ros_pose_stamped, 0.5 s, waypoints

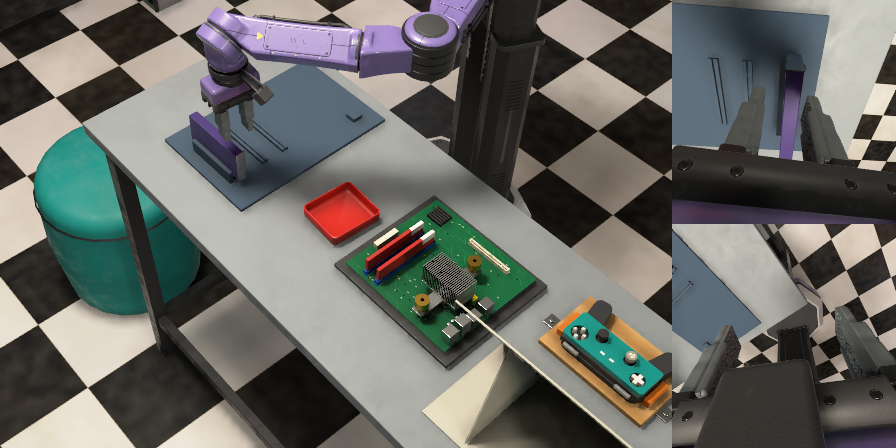R 544 -41 333, 0 0 -100, 0 -100 0, 94. L 580 359 135, 0 0 -100, 94 33 0, 36. Base. Camera 733 1596 1325, -17 -62 -76, -96 27 0
right_pose: {position: {x: 0.5440, y: -0.0406, z: 0.3330}, orientation: {x: 1.000, y: 0.000, z: 0.000, w: 0.000}}
right_gripper: {position: 0.0940}
left_pose: {position: {x: 0.5798, y: 0.3591, z: 0.1351}, orientation: {x: -0.579, y: -0.815, z: 0.000, w: 0.002}}
left_gripper: {position: 0.0363}
base: {forward: 0.0000, left: 0.0000, turn_left: 0.000}

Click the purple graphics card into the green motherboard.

right_pose: {position: {x: 0.5438, y: -0.0406, z: 0.3331}, orientation: {x: 1.000, y: 0.000, z: 0.000, w: 0.000}}
left_pose: {position: {x: 0.6095, y: 0.3216, z: 0.1283}, orientation: {x: -0.531, y: -0.847, z: 0.000, w: -0.002}}
base: {forward: 0.0002, left: 0.0000, turn_left: 0.000}
